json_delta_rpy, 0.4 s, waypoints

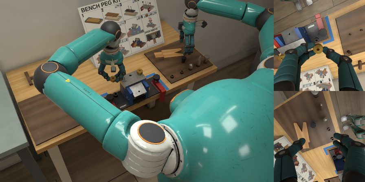R 515 -307 142, 0 -1 -100, -93 38 0, 76, tips 0 -47 146, 12 46 147, -12 46 147. L 501 89 146, 1 1 -100, 43 90 2, 16, tips 0 16 145, 12 -19 146, -12 -16 146. Base. Camera -182 425 934, 54 -37 -75, -53 -85 3

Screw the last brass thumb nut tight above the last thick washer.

{"right": {"position": {"x": 0.0, "y": 0.0, "z": -0.3}, "grip": 0.61, "thumb": {"thumb_x": 0.0, "thumb_y": 0.4, "thumb_z": 0.0}, "index": {"index_x": 0.0, "index_y": 0.3, "index_z": 0.0}}, "left": {"position": {"x": -6.7, "y": -51.5, "z": 5.2}, "rotation": {"roll": -0.4, "pitch": -0.2, "yaw": 16.9}, "grip": 0.01, "thumb": {"thumb_x": 0.0, "thumb_y": -12.9, "thumb_z": -5.0}, "index": {"index_x": 0.0, "index_y": 11.8, "index_z": -3.9}, "middle": {"middle_x": 0.0, "middle_y": 8.8, "middle_z": -2.9}}}
